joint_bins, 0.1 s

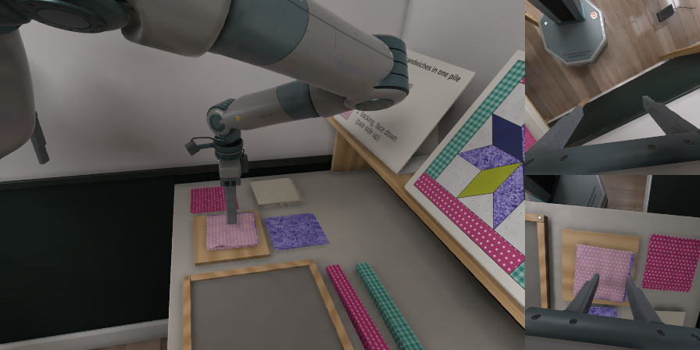R joints 62 46 -101 108 -120 68 -37, 486 -251 56, 0 0 -100, 96 28 0, 56. L joints 25 43 -34 128 55 -114 54, 443 277 193, 0 0 -100, 0 100 0, 128. Torso joints 860. Base. Camera -222 -438 598, 85 13 -51, 15 -99 1

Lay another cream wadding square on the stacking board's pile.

130 128 129 123 131 127 119 116 128 128 128 128 128 128 128 255 128 128 128 128
